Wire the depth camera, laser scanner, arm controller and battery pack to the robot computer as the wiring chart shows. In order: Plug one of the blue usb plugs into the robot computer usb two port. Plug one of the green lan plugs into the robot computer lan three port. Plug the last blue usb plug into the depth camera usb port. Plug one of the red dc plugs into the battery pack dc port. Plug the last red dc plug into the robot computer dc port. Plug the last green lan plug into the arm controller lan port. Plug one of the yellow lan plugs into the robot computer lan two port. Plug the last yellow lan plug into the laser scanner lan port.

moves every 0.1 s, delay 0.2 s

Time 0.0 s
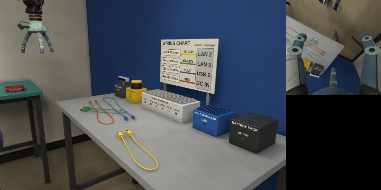C514 R364510536500600500442500582142t500418647i571541647m429541647e333435456

hold
B503498500
B511492500
B521484500
B530477500
B538472500
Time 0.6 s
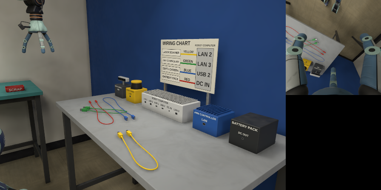C514 R366510536501600500442500582142t500418647i571541647m429541647e335435456

B541469500
B541469499
B538472499
B532476500
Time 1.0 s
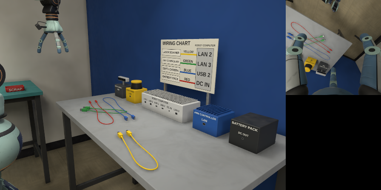C514 R388510535500600500442500582142t500418647i571541647m429541647e354435455

B524482500
B513490500
hold
hold
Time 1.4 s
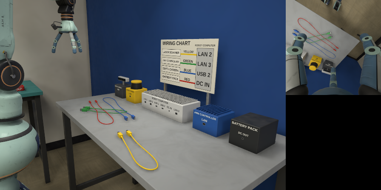C514 R405510535500600500442500582142t500418647i571541647m429541647e372435455

hold
hold
hold
hold
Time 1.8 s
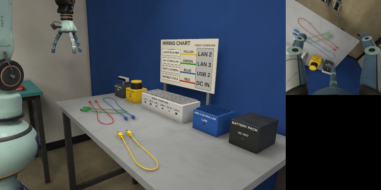C514 R404510535500600500442500582142t500418647i571541647m429541647e373436455

hold
R502500500499496499500t500503500i497498500m503498500
R506500500498490498500t500512500i490494500m510494500
R513503500496484497500i490494500m510494500
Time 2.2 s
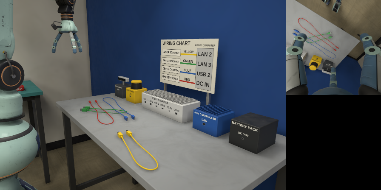C514 R405510535500600500442500581142t500418647i571541647m429541647e373435455

R520508499493480497500t500510499i491495499m509495499
R531516499489477497500t500506500i491495500m509495500
R540524499486476498500t500505500i490495500m510495500
R545531500484477500500t500505500i490494500m510494500
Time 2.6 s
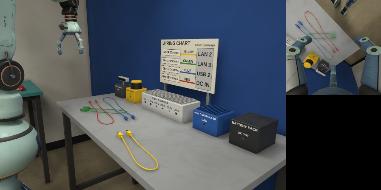C514 R412512534505600492423509563119t500432647i558533647m442533647e375436459

R545534500484479502500t500507500i490494500m510494500
R545536499484481504500t500508500i490494500m510494500
R544536499485482505500t500508500i490494500m510494500
R543536499487483506500t500508500i490494500m510494500
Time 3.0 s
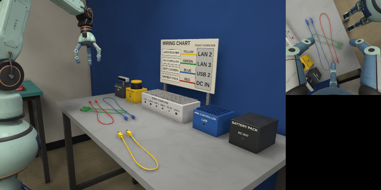C514 R431526533509595472406518530095t500440647i546526647m454526647e384440476

R542536499488484506500t500509500i489494500m510494500
R544539498488483507500t500509500i489494500m511494500
R544541498488483508500t500511500i489494500m511494500
R541541497488483509500t500512500i489494500m511494500
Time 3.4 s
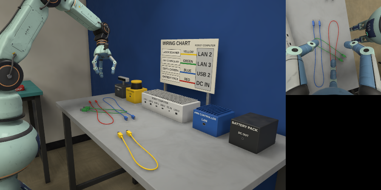C514 R451541532508589455401511502069t500451647i533519647m466519647e398451493

R539542496489482509500t500512500i490494500m510494500
R539542495489481510500t500512500i495497500m505497500
R538542493489480512500t500513500i496498500m504498500
R531536493490481512500t500504500i497498499m503498499
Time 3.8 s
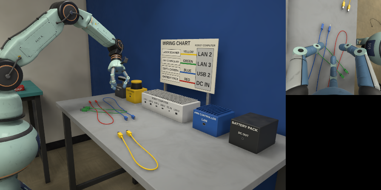C514 R469559531509581442403493475040t500466647i521512647m479512647e412467505

R523529494491483510500t500508497i487492494m513492494
R514520496493486508500t500505500i499500500m501500500
R508513497495490506500t500508498i493496497m507496497
R504507498497494504500t500501501i506503502m494503502
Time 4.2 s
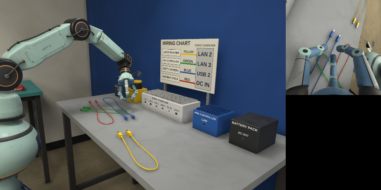C514 R481574527512573433416471454020t500476645i513507644m487507644e422485512

R502504499498496502500
hold
hold
Ri501501501
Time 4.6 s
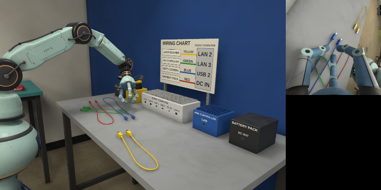C514 R483576527514571431422464448024t500479646i517509646m483510646e424489514

hold
R500501499
R502503494
R504506488
R505511483
R506514478
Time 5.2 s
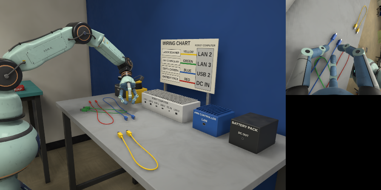C514 R483577526514571431422465448027t500479646i519511647m481510646e424489514

R507516477
R507517479
R506516482500499500500
R504513487
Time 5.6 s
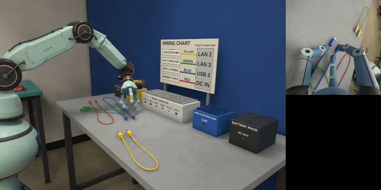C514 R486583517514571431422465448027t500479646i519511647m481510646e427488510

R503510492
R502507495
R501504497
hold
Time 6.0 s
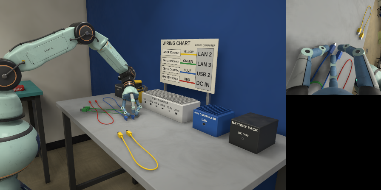C514 R488589511515570431423464448027t500479646i519511647m481510646e429490509

hold
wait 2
R500501500
R499502499
R499502498
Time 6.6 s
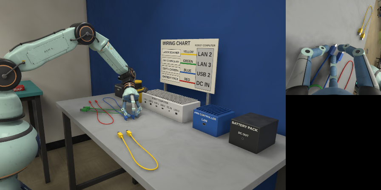C514 R488590510515571431423465448027t500479646i519511647m481510646e430490508

R500502499
R500503499
R500500500
Rt500498501
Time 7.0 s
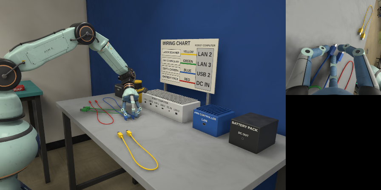C514 R488590509515571431423465448026t500480646i519511647m481510646e430490508

hold
Rt500498501
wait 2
Rt500504501i495497500m503498501
R500501501
Rt500505500i495497500m504498500
Rt500506500i495497500m505497500
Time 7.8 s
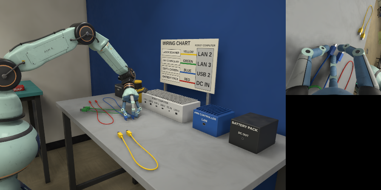C514 R488590509515571431423465448025t500480647i518510647m482510646e430490508

Rt500506500i495497500m505498500
Rt500506500i495497500m505497500
Rt500500499i494497499m500500499
Rt500504497i496498497m505497497
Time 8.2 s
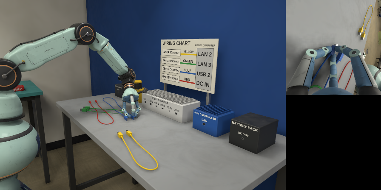C514 R488591510515571431423465448012t500487647i511507647m486508647e430490509

Rt500508496i492495495m510494495
R500500500
R500496500t500508497i491495495m509493495
R500492500t500509496m510492494
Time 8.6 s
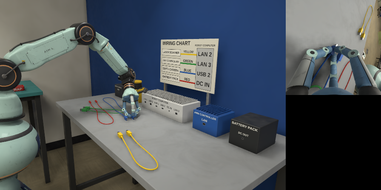C514 R488590510515570431423465448010t500488647i510506647m488508647e430490509

R500483499t500510495i493496496m511491493
R500476499i495497497m510490493
R500474499
R500476500
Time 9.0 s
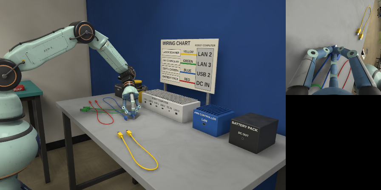C514 R488586510515571431423465447005t500489647i506503645m489508647e429487508

R500482500t500509496i496498498m509490494
R499489500
R499495500
R500498500
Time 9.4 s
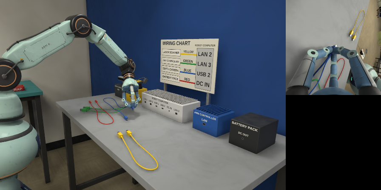C514 R488576509515571431423465447005t500489647i506503645m489508647e426481505

Rt500508496i499499499m507490495
Rt500507497i501500501m505491496
Rm506491496
hold
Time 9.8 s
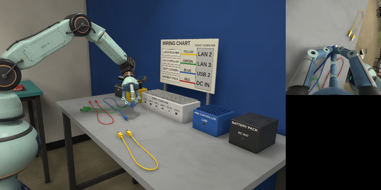C514 R488575509515571431423465448005t500489647i506503645m488508647e426481505

Rt500508496
hold
hold
hold
